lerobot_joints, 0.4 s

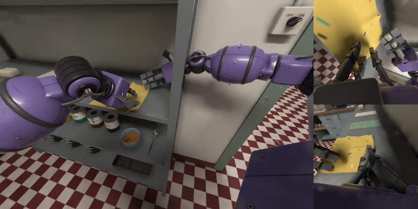R joints 65 98 -34 103 -40 29 -33, 691 -244 960, 58 69 -44, 62 -72 -31, 0. L joints 100 44 -48 116 -126 75 -61, 614 -144 947, 47 -55 -69, 34 -61 71, 24. Torso joints 295. Camera 213 -41 1232, 68 -38 -62, -48 -87 0
{"right_j1.pos": 64.8, "right_j2.pos": 97.6, "right_j3.pos": -33.8, "right_j4.pos": 103.0, "right_j5.pos": -39.7, "right_j6.pos": 28.6, "right_j7.pos": -32.9, "right_grip.pos": 0, "left_j1.pos": 100.4, "left_j2.pos": 43.7, "left_j3.pos": -47.6, "left_j4.pos": 115.6, "left_j5.pos": -125.5, "left_j6.pos": 75.1, "left_j7.pos": -60.8, "left_grip.pos": 19, "t1.pos": 295.1}

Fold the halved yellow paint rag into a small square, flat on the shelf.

{"right_j1.pos": 64.5, "right_j2.pos": 98.3, "right_j3.pos": -34.1, "right_j4.pos": 105.0, "right_j5.pos": -40.1, "right_j6.pos": 27.1, "right_j7.pos": -31.9, "right_grip.pos": 0, "left_j1.pos": 99.8, "left_j2.pos": 44.8, "left_j3.pos": -47.2, "left_j4.pos": 117.3, "left_j5.pos": -125.1, "left_j6.pos": 75.6, "left_j7.pos": -60.3, "left_grip.pos": 19, "t1.pos": 295.0}
